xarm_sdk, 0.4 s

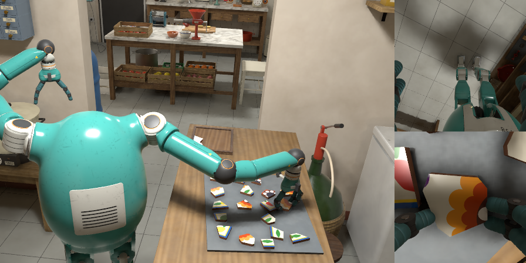R -239 -747 21, 0 0 -100, 27 -96 0, 52, tips 0 -36 136, 12 34 137, -12 34 137. L 420 128 314, 0 0 -100, 0 -100 0, 126, tips 0 75 145, 12 -74 147, -12 -74 147. Base. Camera -1276 41 993, 83 -30 -46, -32 -95 4
right.set_servo_cartesian([-239.2, -746.8, 20.9, -179.9, 0.2, 15.4])
right.set_gripper_position(353)
right.move_thumb(0.0, -35.5, 136.1)
right.move_index(11.5, 34.2, 136.9)
right.move_middle(-11.5, 33.6, 136.5)
left.set_servo_cartesian([420.2, 128.1, 314.1, -179.9, -0.1, 0.0])
left.set_gripper_position(850)
left.move_thumb(0.0, 75.1, 145.4)
left.move_index(11.5, -74.1, 146.5)
left.move_middle(-11.5, -74.1, 146.5)
base.move(0.0, 0.0, 0.0)

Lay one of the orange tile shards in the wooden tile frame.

right.set_servo_cartesian([-239.1, -746.7, 36.6, -179.8, 0.1, 15.4])
right.set_gripper_position(252)
right.move_thumb(0.0, -27.2, 133.0)
right.move_index(11.5, 27.2, 135.0)
right.move_middle(-11.5, 27.4, 134.8)
left.set_servo_cartesian([420.5, 128.5, 313.9, -179.9, -0.1, 0.0])
base.move(0.1, 0.0, 0.0)
